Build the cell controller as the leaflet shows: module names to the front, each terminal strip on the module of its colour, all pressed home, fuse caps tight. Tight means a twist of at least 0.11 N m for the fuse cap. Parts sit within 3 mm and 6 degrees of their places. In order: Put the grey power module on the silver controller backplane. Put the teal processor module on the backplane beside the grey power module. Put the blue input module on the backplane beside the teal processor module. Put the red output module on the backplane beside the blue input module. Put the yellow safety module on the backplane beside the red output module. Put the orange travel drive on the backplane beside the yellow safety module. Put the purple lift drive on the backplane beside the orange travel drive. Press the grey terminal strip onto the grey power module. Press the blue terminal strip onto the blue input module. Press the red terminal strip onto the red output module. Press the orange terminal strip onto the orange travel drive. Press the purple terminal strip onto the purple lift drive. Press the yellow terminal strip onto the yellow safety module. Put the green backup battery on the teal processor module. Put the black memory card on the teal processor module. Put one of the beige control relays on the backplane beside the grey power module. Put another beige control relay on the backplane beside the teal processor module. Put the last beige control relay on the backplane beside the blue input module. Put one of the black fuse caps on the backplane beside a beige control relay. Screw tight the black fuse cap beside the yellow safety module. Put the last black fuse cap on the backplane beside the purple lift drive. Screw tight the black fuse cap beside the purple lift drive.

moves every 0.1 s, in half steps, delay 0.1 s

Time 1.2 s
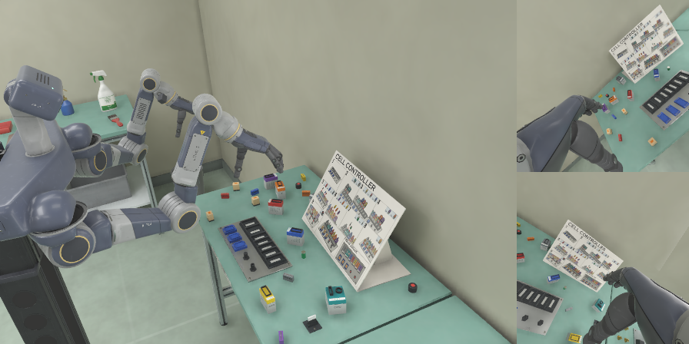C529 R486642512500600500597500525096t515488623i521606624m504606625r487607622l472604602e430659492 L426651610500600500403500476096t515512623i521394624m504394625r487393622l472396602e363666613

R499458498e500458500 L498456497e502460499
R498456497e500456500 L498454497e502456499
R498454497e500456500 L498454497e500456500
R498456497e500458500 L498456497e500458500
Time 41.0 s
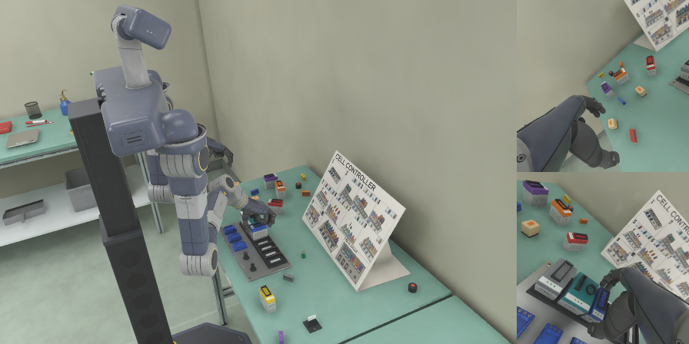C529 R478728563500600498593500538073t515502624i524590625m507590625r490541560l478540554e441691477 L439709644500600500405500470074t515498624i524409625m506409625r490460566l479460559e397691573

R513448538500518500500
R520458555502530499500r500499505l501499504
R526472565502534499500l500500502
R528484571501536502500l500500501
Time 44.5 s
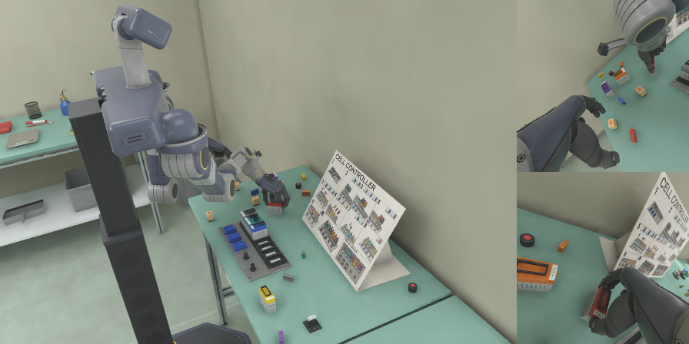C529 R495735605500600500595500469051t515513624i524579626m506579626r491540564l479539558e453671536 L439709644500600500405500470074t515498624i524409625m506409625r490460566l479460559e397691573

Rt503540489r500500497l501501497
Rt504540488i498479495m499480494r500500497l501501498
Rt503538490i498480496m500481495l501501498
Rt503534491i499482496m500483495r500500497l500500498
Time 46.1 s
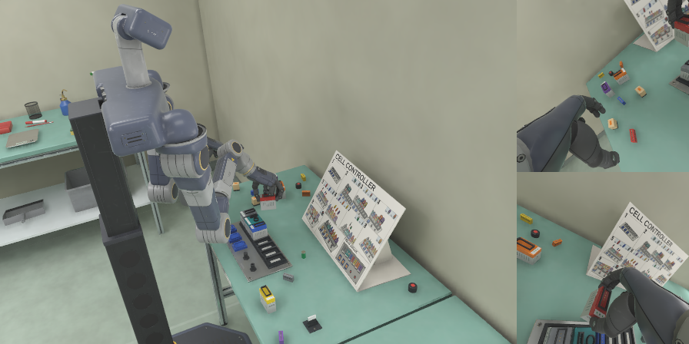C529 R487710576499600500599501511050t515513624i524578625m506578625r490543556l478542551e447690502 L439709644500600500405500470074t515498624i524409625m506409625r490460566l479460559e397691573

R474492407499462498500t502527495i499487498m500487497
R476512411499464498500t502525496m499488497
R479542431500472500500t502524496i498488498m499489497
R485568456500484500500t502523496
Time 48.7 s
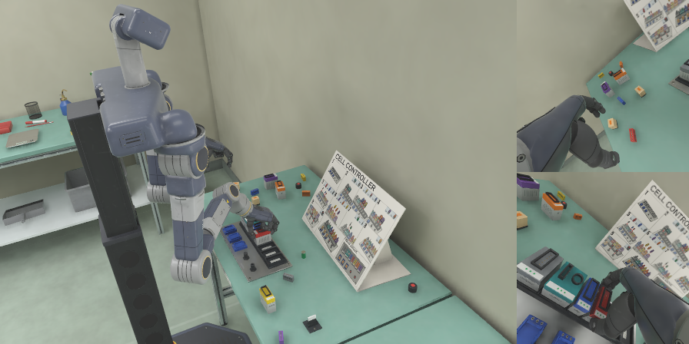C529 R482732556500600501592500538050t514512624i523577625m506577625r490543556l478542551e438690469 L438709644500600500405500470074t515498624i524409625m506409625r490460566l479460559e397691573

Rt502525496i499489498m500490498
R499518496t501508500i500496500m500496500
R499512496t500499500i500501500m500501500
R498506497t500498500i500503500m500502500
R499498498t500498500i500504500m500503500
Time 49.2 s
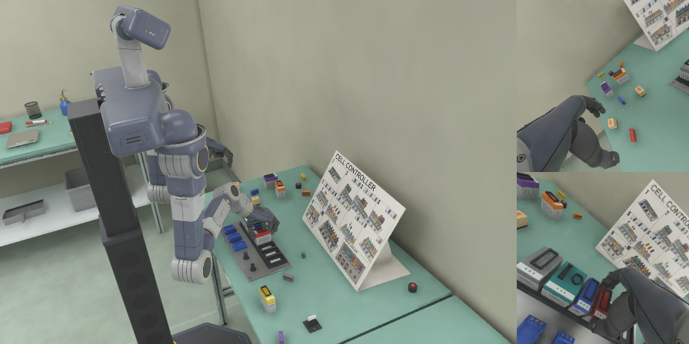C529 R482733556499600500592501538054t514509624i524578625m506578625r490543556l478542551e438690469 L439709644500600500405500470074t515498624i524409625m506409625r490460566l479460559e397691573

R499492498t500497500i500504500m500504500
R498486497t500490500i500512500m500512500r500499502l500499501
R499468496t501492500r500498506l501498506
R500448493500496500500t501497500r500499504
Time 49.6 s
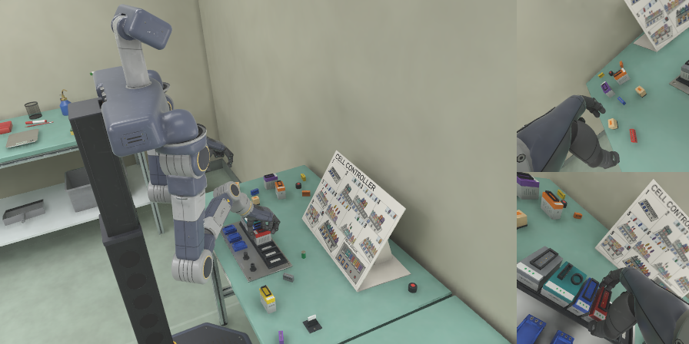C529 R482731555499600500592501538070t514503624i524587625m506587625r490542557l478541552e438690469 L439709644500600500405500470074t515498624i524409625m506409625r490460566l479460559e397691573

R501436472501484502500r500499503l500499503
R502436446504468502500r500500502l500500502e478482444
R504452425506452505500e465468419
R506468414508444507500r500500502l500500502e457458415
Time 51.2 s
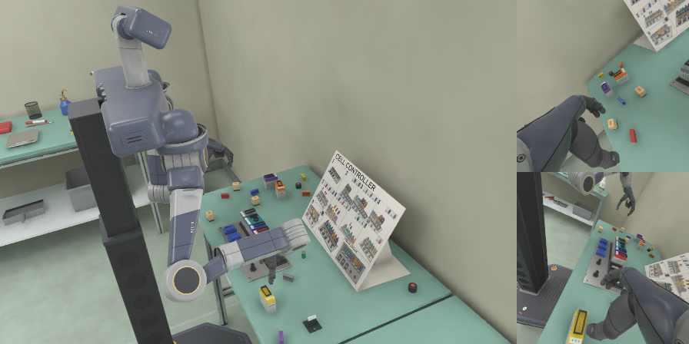C529 R486720489477597493469499595074t515502624i523591625m506591626r490541566l478539560e446666429 L439709644500600500405500470074t515498624i524409625m506409625r490460566l479460559e397691573

R499512468497484502500
R498506487
R497502500500498500500
hold
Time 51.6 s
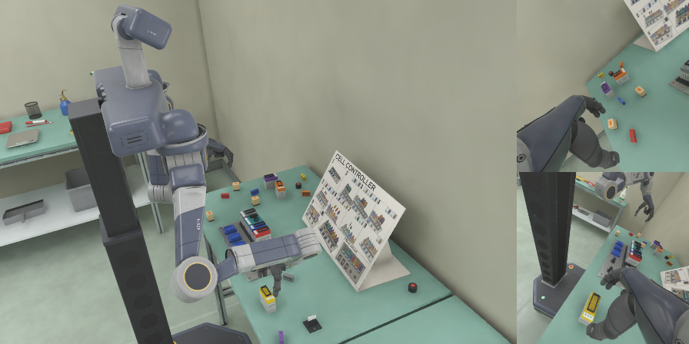C529 R487723483476597490460500591074t515502624i523591625m506591626r490541566l478539560e448664428 L439709644500600500405500470074t515498624i524409625m506409625r490460566l479460559e397691573

R498498501
hold
R497500500
R493514500
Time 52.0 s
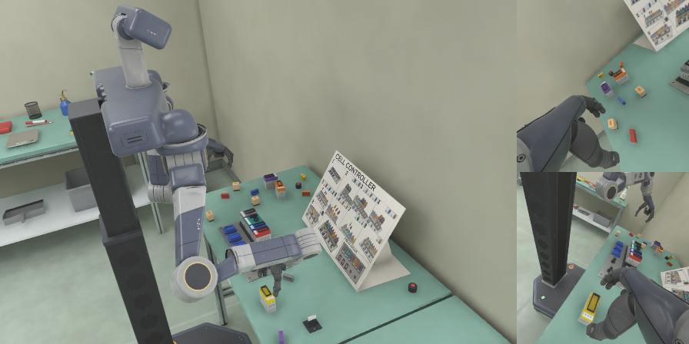C529 R487723483476597490459499591074t515502624i523591625m506591626r490541566l478539560e448664428 L439709644500600500405500470074t515498624i524409625m506409625r490460566l479460559e397691573

R490538500497500500500
R489550498
R489550498
R492536499
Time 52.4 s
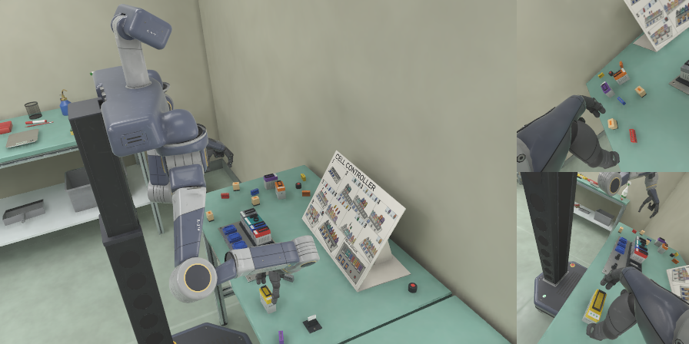C529 R485732483476596489459501591074t515502624i523591625m506591626r490541566l478539560e447667430 L439709644500600500405500470074t515498624i524409625m506409625r490460566l479460559e397691573

hold
hold
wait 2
Rt500506500i500494500m500495500
Rt500513500i500487500m500488500
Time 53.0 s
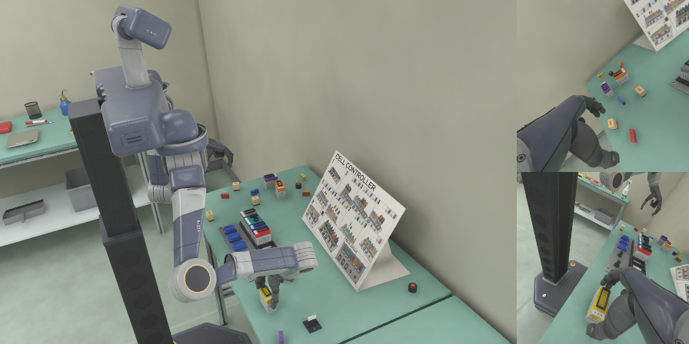C529 R484734483476597489459501591074t515502624i523591625m506591626r490541566l478539560e446667430 L439709644500600500405500470074t515498624i524409625m506409625r490460566l479460559e397691573

Rt500513500i500487500m500488500
Rt500501500i500499500m500499499
Rt500510499i500496500m500497499r500500499l501500499
Rt502525496i499489499m500490497r500500497l501500497
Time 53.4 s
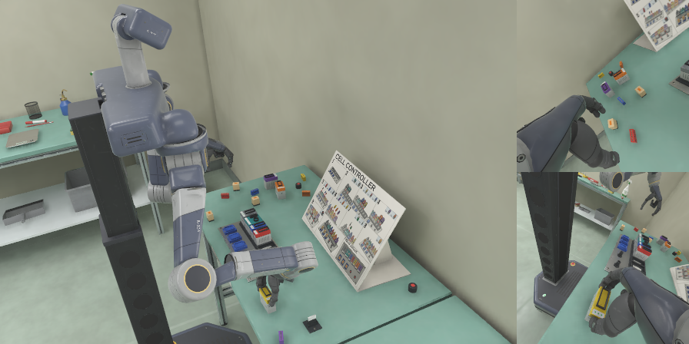C529 R484734483476597489459501591056t515511624i524581625m506582625r490541566l478539560e446667430 L439709644500600500405500470074t515498624i524409625m506409625r490460566l479460559e397691573

Rt503539490i499481497m499482495
Ri498481497m499482495r500500497l501500497
Rt503539488i498477495m499479494r500500497l500500498
Rl500500498
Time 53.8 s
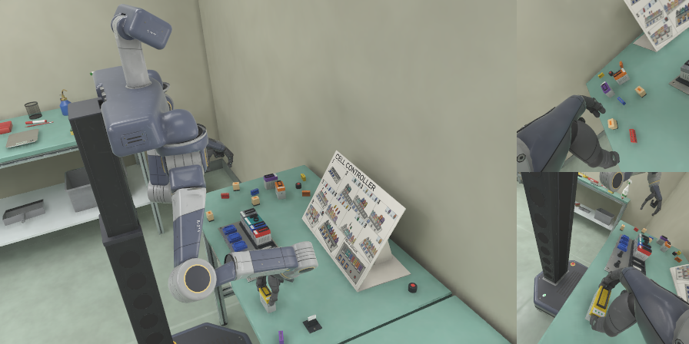C529 R484734483476597489459501591050t515516624i523580625m506581625r490541562l479539556e446667430 L439709644500600500405500470074t515498624i524409625m506409625r490460566l479460559e397691573

Rt503537489i499478496m500480495r500500497l500500498
Rt503534491i499480497m500482496l500501498
Rt502530493i499483498m500484497r500501497l500501498
R498496501t502524495i499486498m499487497l500501498
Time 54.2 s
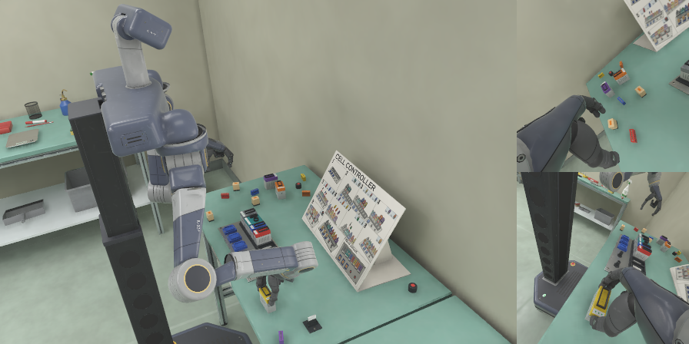C529 R484734483476597489459501591050t515515625i524580625m507580625r490541559l479540553e446667430 L439709644500600500405500470074t515498624i524409625m506409625r490460566l479460559e397691573

R499476506t502521496i499488498m499489498l500501498
R499456516500504500500t501518497i499489499m499490498r499501499
R499452536500524500500t501517497i499490499m500491498r499501499l500501499
R497454557500544500500t502521497i499489499m500489498
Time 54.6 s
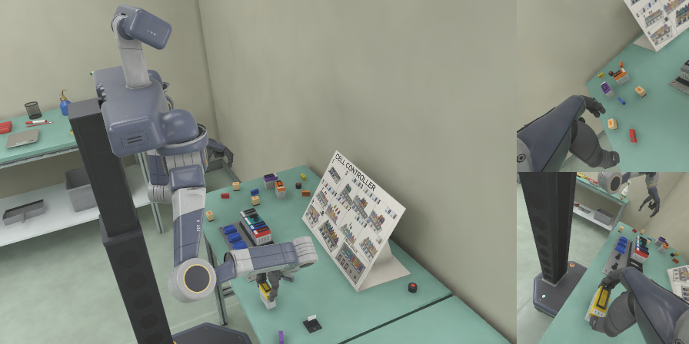C529 R485728485476597489462501593051t515514624i524580626m506580625r490542557l478541551e445667430 L439709644500600500405500470074t515498624i524409625m506409625r490460566l479460559e397691573

R497462570500556500500t502527495i499486498m500487497r500501499e453518517
R496472575500560500500t503532493i498483497m499484496e449518522
R498478581500562500500t503533492e447522529
R499482583500564500500t503532492e448520531
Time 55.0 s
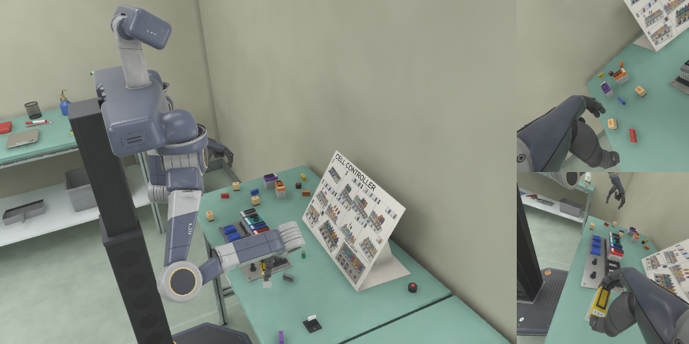C529 R484721501474597500504501600050t515514624i523579625m506579625r490543556l478542551e434671435 L439709644500600500405500470074t515498624i524409625m506409625r490460566l479460559e397691573

R499486583502564499500
R497488584502564499500
R496492585500564500500t502530493i499484497m500485496
R496496585500564500500
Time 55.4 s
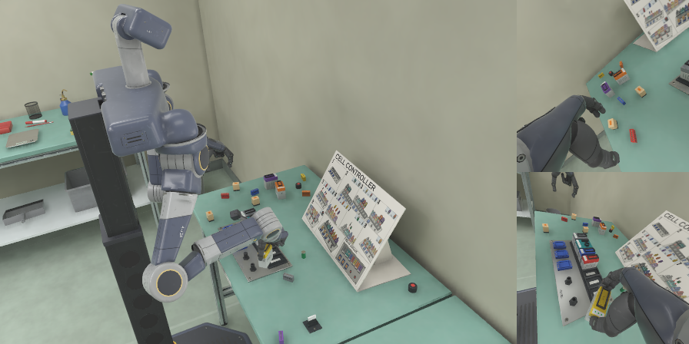C529 R484719520477597512550501587050t515514624i523579625m506579625r490543556l478542551e425675443 L439709644500600500405500470074t515498624i524409625m506409625r490460566l479460559e397691573

R495502584500564500500t502527494i499485498m500487497
R497508580500562500500t502526495i499486498m500488497
R496514572500560500500t501524495i499487498
R497520564502552499500
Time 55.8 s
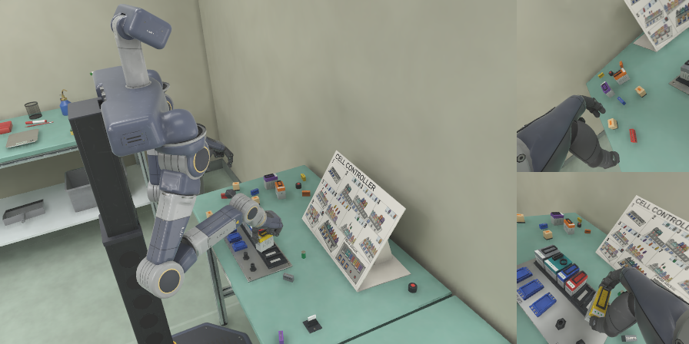C529 R484720538484597521584502555051t515514624i523579625m506580625r490543556l478542551e422681454 L439709644500600500405500470074t515498624i524409625m506409625r490460566l479460559e397691573

R499528546500530497500i499488498m500489497
R499534526i499487498
R500522510t502526495m499488497
Rt502527494i499486498m499487497
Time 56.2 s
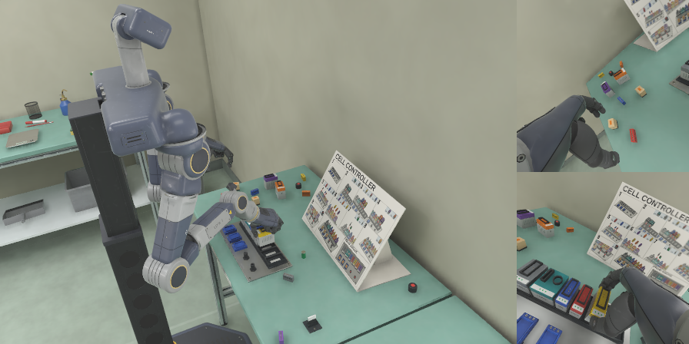C529 R484726547489597523592501538051t515514624i523579625m507580625r490543556l478542551e424684458 L439709644500600500405500470074t515498624i524409625m506409625r490460566l479460559e397691573

Rt502528494
hold
hold
R497506500
R497514500
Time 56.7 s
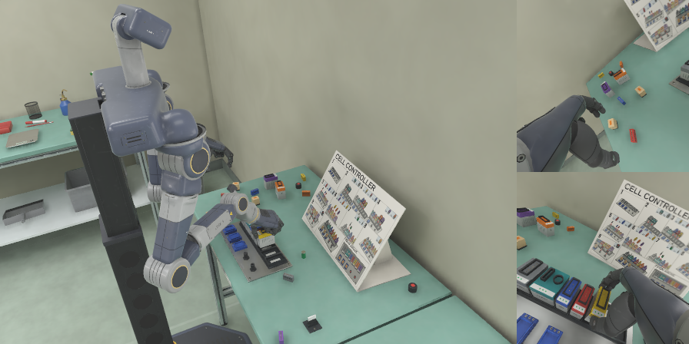C529 R485726548490597524592501538050t515514624i523579625m506580625r490543556l478542551e424684458 L439709644500600500405500470074t515498624i524409625m506409625r490460566l479460559e397691573

R497516500499500498500
R497516500
R499514498
R498516497
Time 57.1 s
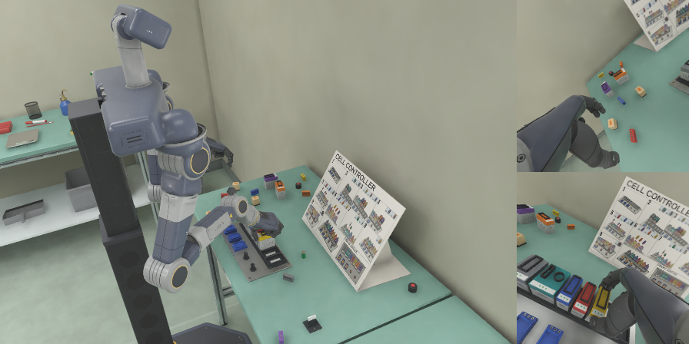C529 R484729548490597523592500538050t515514624i523579625m506579625r490543556l478542551e424684458 L439709644500600500405500470074t515498624i524409625m506409625r490460566l479460559e397691573

R498520497
R498524497
R499530496
R498534494t501529494i499485498m500487497
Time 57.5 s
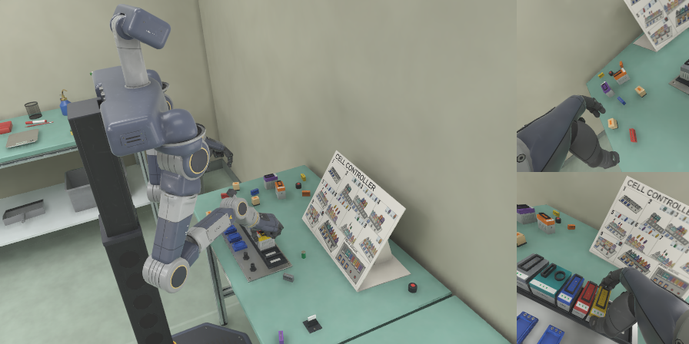C529 R484731548491597524592499538050t516514624i524579625m506579625r490543556l478542551e424684458 L438709644500600500405500470074t515498624i524409625m506409625r490460566l479460559e397690573

Rt502531493i499484497m500486497
Rt502533492m500486497
Ri498484497
hold
Rt501525495i499488498m499489498 L504500499500498500500
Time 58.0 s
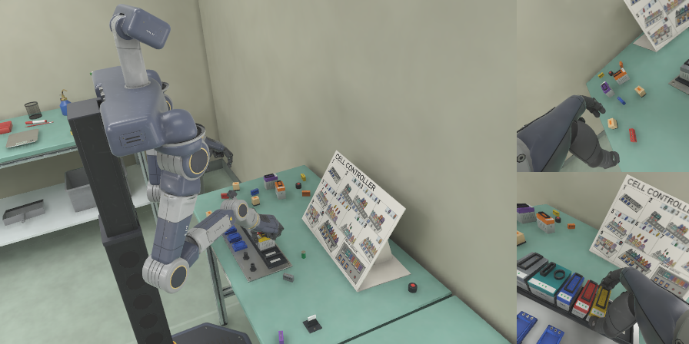C529 R484732548491597524592499538050t516514624i524578625m507578624r490543556l478542551e424684458 L438709644500600500405500470074t515498624i524409625m506409625r490460566l479460559e397691573

R496520495t500509500i500496500m500496500 L520502497500486500500
R496514495t500499500i500501500m500501500 L544504495500470500500
R496508495t500498500i500502500m500502500 L568504492500454500500
R498498497t500497500i500503500m500502500 L588506487500442500500
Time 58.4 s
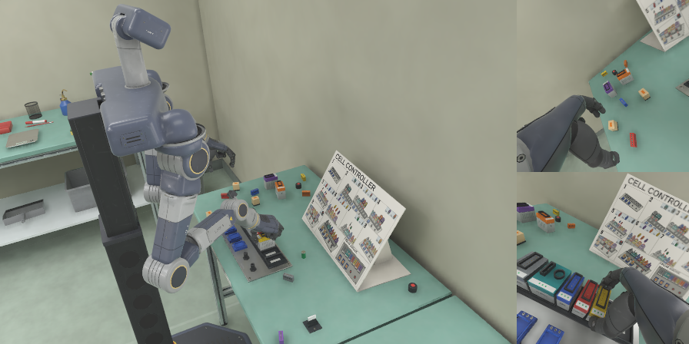C529 R484732548490597523592500538054t516512624i524581625m507580624r490543556l478542551e424684458 L445710643500600499411499455074t515498624i524409625m506409625r490460566l479460559e392690571

R498492497t500496500i500503500m500503500 L597506486502436499500
R499486498t499490500i500511500m500511500r500500503l501498502 L598508485502434499500
R500468497t499492500i500509500r500499504l500499503 L599512486502434499500
R504450489m499506501r500498507l501498506 L600516488502434499500
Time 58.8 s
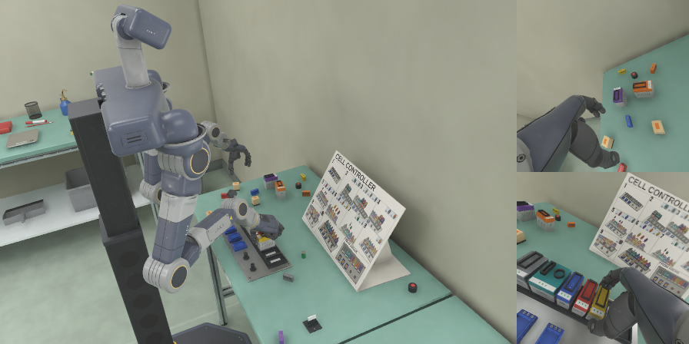C529 R484730548490597523592500538069t516505624i524589625m507588625r490543558l478541552e424684458 L466712640500600499441499419074t515498624i524409625m506409625r490460566l479460559e395691577

R515444459497500500500r500499504l500499504e493492483 L599518486502434499500
R524446428494498499500r500501503e483484473 L595522487502434499500
R526456411493496498500r500500502l500500502e473478470 L589526486500434500500
R529464404492496496500r500500502e471476471 L580528488500440500500
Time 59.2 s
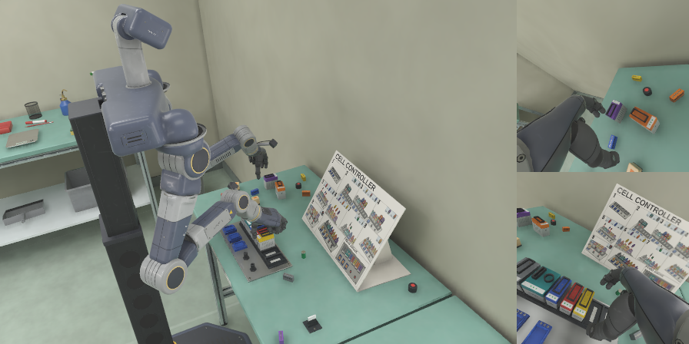C529 R488718537491597521592501539075t515502624i524592625m506592625r490542563l478539557e420680454 L487717638500600500486500401074t515498624i524409625m506409625r490460566l479460559e416690587

R532472402491496494500e474476475 L563526491502454499500
R533478403491496494500r500499501l501500501e479476478 L544524495502470499500
R533480403492498496500r500499501e483478480 L522514496499486498500
R532482402492498496500r500499501l500500501 L504504499
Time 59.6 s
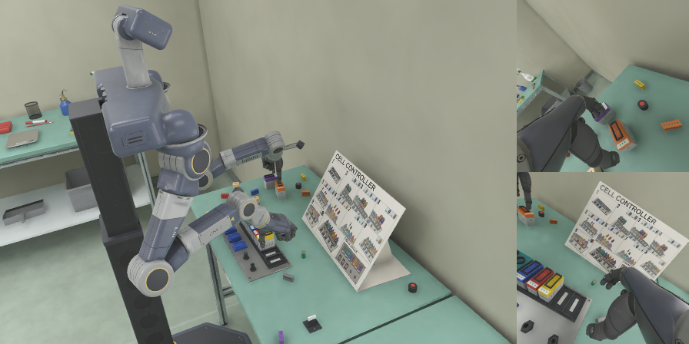C529 R495713518493599515591500541075t515502624i524592625m506591625r490541565l478539558e415676449 L500722636500600501515501401074t515498624i524409625m506409625r490460566l479460559e429687589

R531486400490496497500
R531488400489496496500
R534490401491498494500e499482476
R535492402492498496500
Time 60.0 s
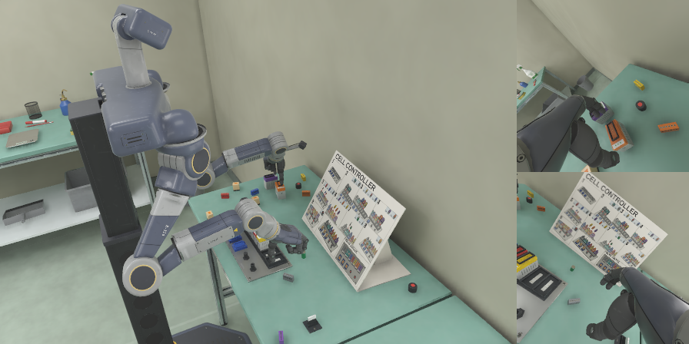C529 R502710496496600508590500544075t515502624i524592625m506591625r490540566l478539559e413672445 L500722636500600500517500401074t515498624i524409625m506409625r490460566l479460559e430686589

R533494406492496496500
R529496411491496494500
R523498426
R515498447496500498500
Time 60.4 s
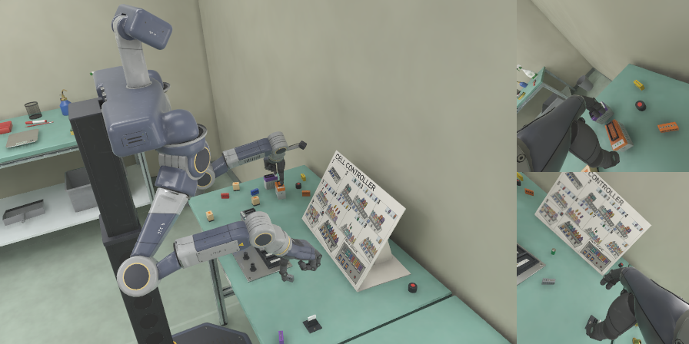C529 R510709473499600501589500546075t515502624i524592625m506591625r490540566l478539559e415668438 L500722636500600500517500401074t515498624i524409625m506409625r490460566l479460559e430686589

R509500471
R501500492499500498500
hold
hold
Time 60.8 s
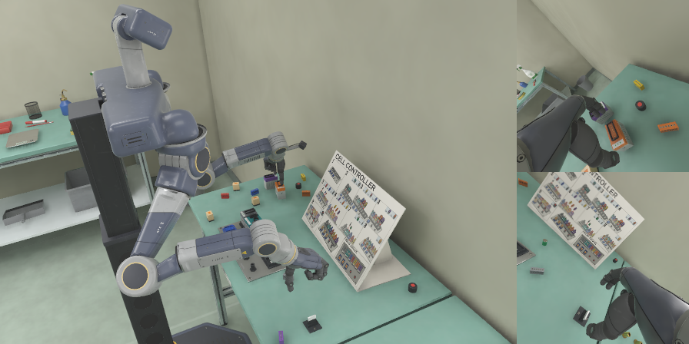C529 R512709468500600501589500546075t515502624i524592625m506591625r490540566l478539559e415667437 L500722636500600500517500401074t515498624i524409625m506409625r490460566l479460559e430686589

hold
hold
R497500502
hold
hold
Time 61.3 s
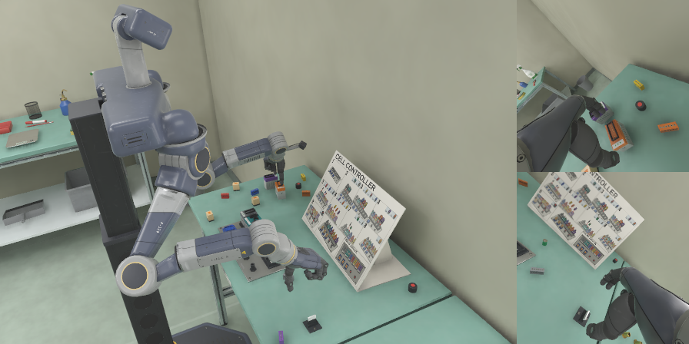C529 R512709468500600500589500546075t515502624i524592625m506591625r490540566l478539559e415667438 L500722636500600500517500401074t515498624i524409625m506409625r490460566l479460559e430686589

hold
L498524501
L500550503
L497558502
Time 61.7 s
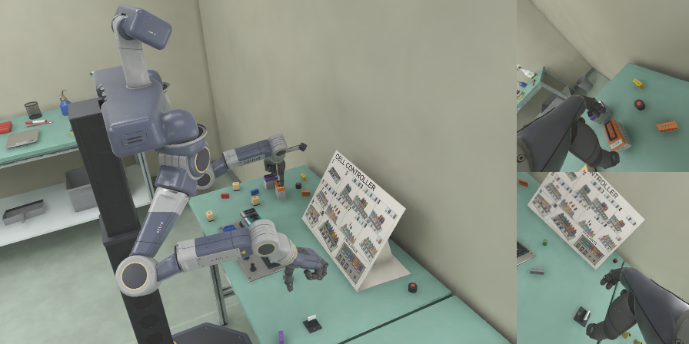C529 R512709468500600500589500546075t515502624i524592625m506591625r490540566l478539559e415667438 L501728636500600500517500401074t515498624i524409625m506409625r490460566l479460559e429687589

L497548502
L496528501
hold
hold
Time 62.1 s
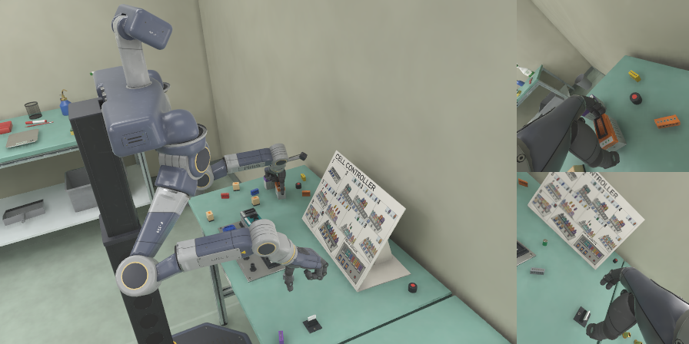C529 R512709468500600500589500546075t515502624i524592625m506591625r490540566l478539559e415667438 L500735636500600500517500401074t515498624i524409625m506409625r490460566l479460559e428687589

L500498500
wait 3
Lt500491500i500508500m500509500
Lt500487500i500512500m500512500
Lt500488500i500511500m500512500
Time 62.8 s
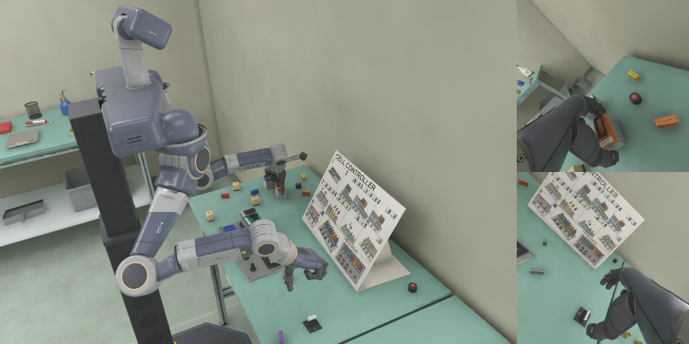C529 R512709468500600500589500546075t515502624i524592625m506591625r490540566l478539559e415667438 L501735636500600500517500401060t515491624i524416626m506417625r490460566l479460559e428687589

Lt500496500i500501500m500502500
Lt501485498i499506499m500506499r500500498l500500499
Lt502470494i499513498m500513497r500500497l500500497
Lt503462490i499519497m499519495
Lr500500497l501500498
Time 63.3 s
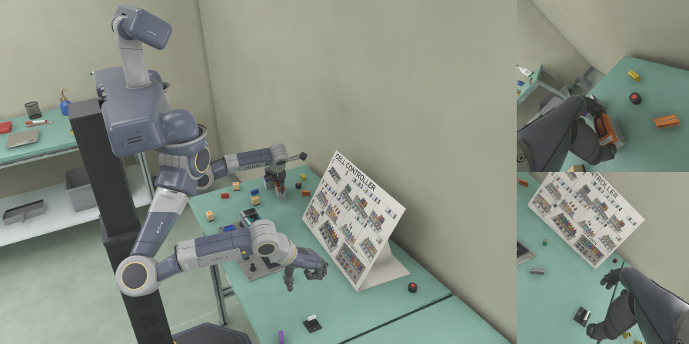C529 R512709468500600500589500546075t515502624i524592625m506591625r490540566l478539559e415667438 L501735636500600500517500401051t516486624i523420625m507420625r490460564l479460558e428687589

Lt503461488i498522496m499522494r500500497l501499498
Li498521496l500499498
Lt502464490i498519497m500520495r500500497l500500498
Lt501468492i499517497m500517496l500500498
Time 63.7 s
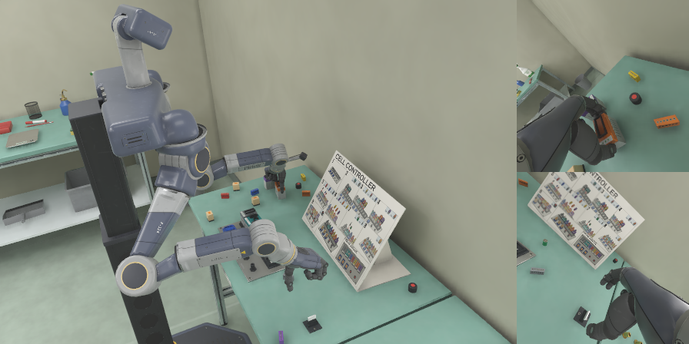C529 R512709468500600500589500546075t515502624i524592625m506591625r490540566l478539559e415667438 L501735636500600500517500401050t516485624i523420625m506421625r490460560l479460554e428687589

Lt501472494i499515498m500515497r500499497l500499498
L496492495t500478496i499512499m499512498l500499498
L492478486500500503500t500480497i499510499m499511498
L485466463498504504500t501482497r499499499l500499499
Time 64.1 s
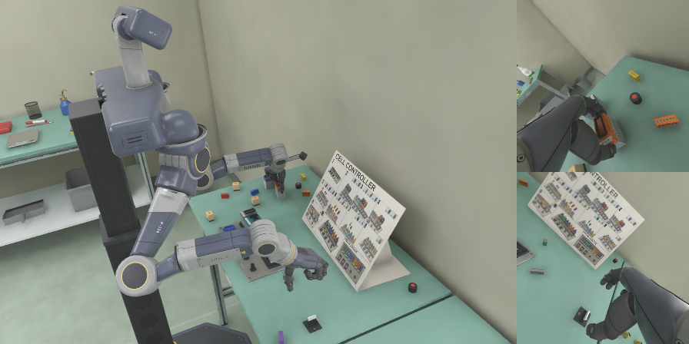C529 R512709468500600500589500546075t515502624i524592625m506591625r490540566l478539559e415667438 L500733635499600500517500401051t515486624i523420626m506420626r490459557l479459552e428687589

L480462433496512505500i500509499m500510497
L475462409496526505500t501476496i499512499m500513497r500499499
L475460402498538504500t502471494i499514498m500515496r500499499
L478462399500546503500t502468492i499516497m500516495
